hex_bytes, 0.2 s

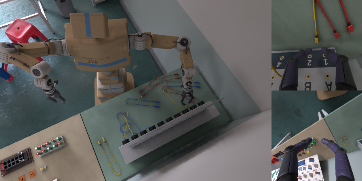R -502 1061 307, -3 98 -20, 99 0 -15, 25, tips 0 -21 146, 0 21 146. L 424 1283 364, 19 86 -46, 92 0 39, 25, tips 0 21 146, 0 -21 146. Base. Camera 2144, 1 94 35, 100 -1 0

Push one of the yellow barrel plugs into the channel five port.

800800800800800800CC5800800800800800800848806878800800800CE7800800800800800800800800800
